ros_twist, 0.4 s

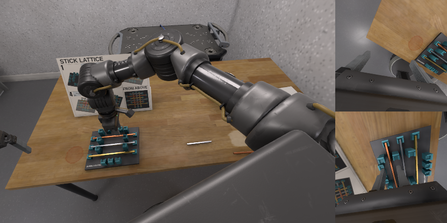R 535 12 77, 0 0 -100, -94 33 0, 30. L 520 362 174, 0 0 -100, 0 -100 0, 110. Base. Head -26 52. Camera 118 -32 662, 55 -27 -79, -44 -90 0

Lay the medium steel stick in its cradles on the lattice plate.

right_twist: {linear: {x: -0.090, y: -0.224, z: 0.006}, angular: {x: 0.00, y: -0.01, z: -0.03}}
right_gripper: {position: 0.030}
left_twist: {linear: {x: 0.000, y: 0.000, z: 0.000}, angular: {x: 0.00, y: 0.00, z: 0.00}}
left_gripper: {position: 0.110}
cmd_vel: {linear: {x: 0.000, y: 0.000}, angular: {z: 0.000}}
head: {pan: 0.00, tilt: 0.00}
